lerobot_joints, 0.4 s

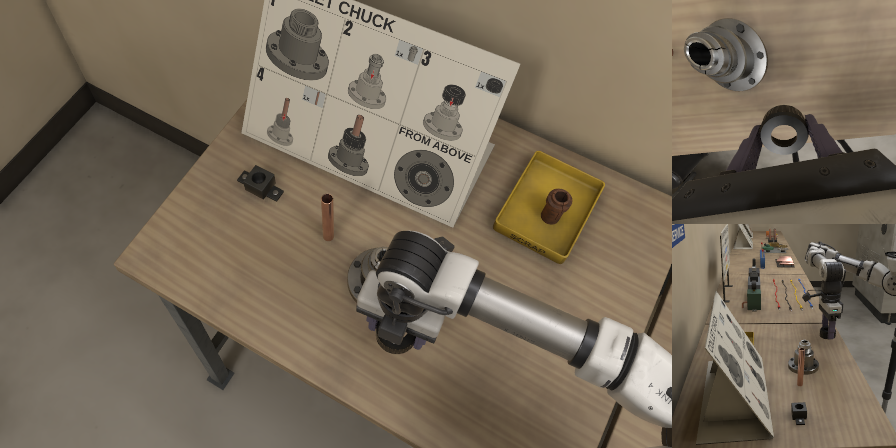R joints 35 100 -81 129 -76 90 -93, 554 187 102, -1 0 -100, 12 -99 0, 58. Torso joints 584. Base. Camera 242 94 1040, 39 24 -89, 52 -86 -1
{"j1.pos": 35.0, "j2.pos": 100.4, "j3.pos": -81.3, "j4.pos": 128.6, "j5.pos": -75.9, "j6.pos": 90.4, "j7.pos": -92.7, "grip.pos": 53, "t1.pos": 584.4, "forward.pos": 0.0, "left.pos": 0.0, "turn_left.pos": 0.0}

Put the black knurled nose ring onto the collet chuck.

{"j1.pos": 25.9, "j2.pos": 99.3, "j3.pos": -78.6, "j4.pos": 113.6, "j5.pos": -76.4, "j6.pos": 97.2, "j7.pos": -135.1, "grip.pos": 44, "t1.pos": 584.4, "forward.pos": -0.1, "left.pos": -0.1, "turn_left.pos": 0.0}
